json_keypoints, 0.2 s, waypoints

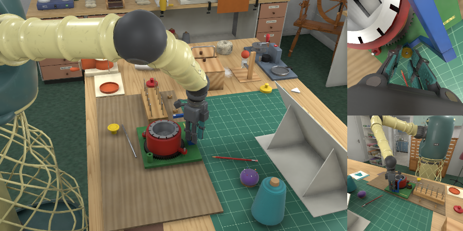R 694 -339 72, 0 0 -100, 88 47 0, 24. Base. Camera 218 -1276 919, 31 75 -58, 92 -38 0
{"arm": {"points": [694.1, -339.7, 192.3, 674.1, -349.8, 72.3, 713.4, -329.1, 72.3]}, "base": [0.0, 0.0, 0.000]}

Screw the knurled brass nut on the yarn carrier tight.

{"arm": {"points": [690.8, -339.6, 191.8, 671.7, -344.4, 71.9, 709.3, -333.8, 71.8]}}
